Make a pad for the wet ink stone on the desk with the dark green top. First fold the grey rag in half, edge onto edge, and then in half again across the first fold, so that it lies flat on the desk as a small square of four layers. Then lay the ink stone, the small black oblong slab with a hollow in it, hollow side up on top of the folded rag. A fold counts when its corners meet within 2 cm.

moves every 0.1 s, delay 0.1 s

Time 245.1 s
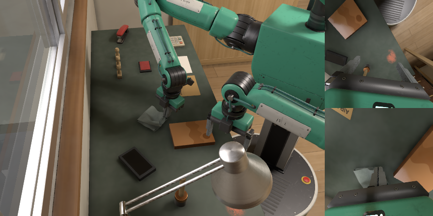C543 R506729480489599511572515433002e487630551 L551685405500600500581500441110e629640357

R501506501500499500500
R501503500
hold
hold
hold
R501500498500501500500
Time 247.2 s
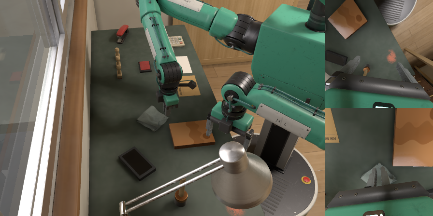C543 R506723478498600509522510403013e488633557 L551685405500600500581500441110e629640357

R492495499496534500500
R492497499496534500500
R492500499497532501500
R492501499497530502500
R494502499498524502500
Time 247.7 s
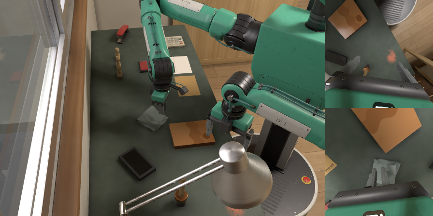C543 R501722477501600502455502411013e491642566 L551685405500600500581500441110e629640357

R497503500499517501500
R499501500499509501500
hold
hold
R503505500499499501500
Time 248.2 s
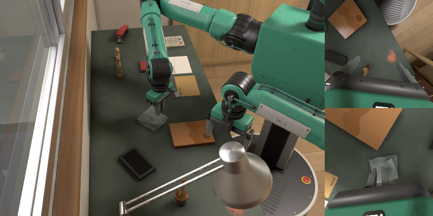C543 R499723477500600500436500423013e491643566 L551685405500600500581500441110e629640357

R505511499498499502500
R504515499497500502500
R502516500497500502500e499504498
R501514501e498502497
R501510500499500501500
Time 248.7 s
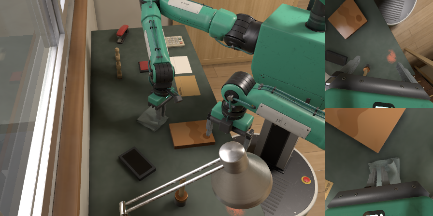C543 R500730477497600496437495423013e491644566 L551685405500600500581500441110e629640357

R501506500
R501503500
R500502499
R499501497500500499509
R498501496501500499500
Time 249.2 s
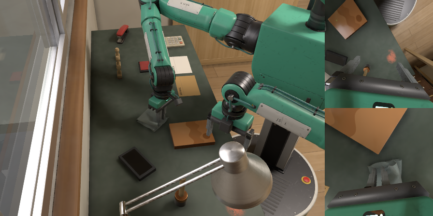C543 R500733477496600496437494423013e490643564 L551685405500600500581500441110e629640357

R498502497501500499509
R497501497
R497501497501500500508
R497502496501500500500
R498501496500500500509
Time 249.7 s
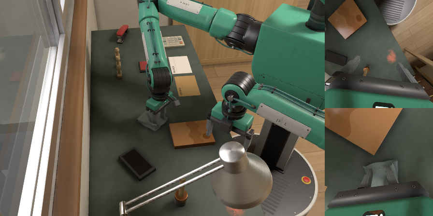C543 R498733474498600498437498422039e488637558 L551685405500600500581500441110e629640357

R497501496500500500500
R498501497500500500508
hold
hold
hold
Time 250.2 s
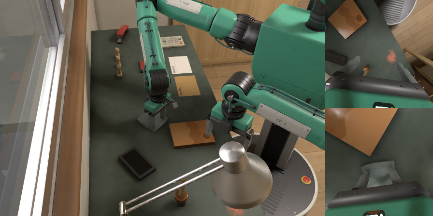C543 R497733473499600499437499422056e487636556 L551685405500600500581500441110e629640357

R500497500
R500490499500500500508
R498476490500501500500
R494464478500503500516
R489466463500504500500
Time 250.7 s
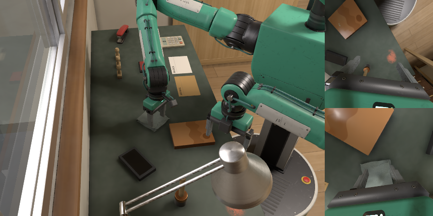C543 R496726469499600499436499423073e487634555 L551685405500600500581500441110e629640357

R485474451500505500516e493467446
R483483445500506500500e494473439
R482490444500506500503e495483439
R482496444500506500500
R483502445500506499500
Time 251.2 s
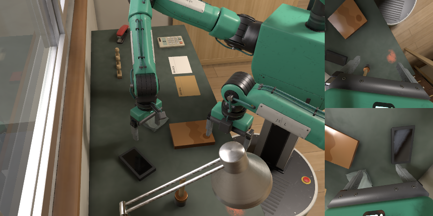C543 R485716438499600500427500431099e484618521 L551685405500600500581500441110e629640357

R485509451500505500500
R487515460500504500500
R492518475
R496517488499501500500
R498511497
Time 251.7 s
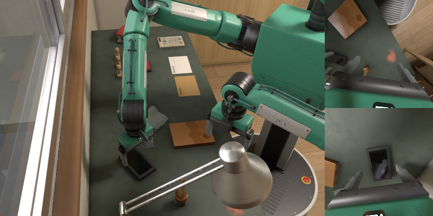C543 R479723420501600501424501436099e484620502 L551685405500600500581500441110e629640357

hold
R500499501
hold
hold
R501504502
R501507503500501501500
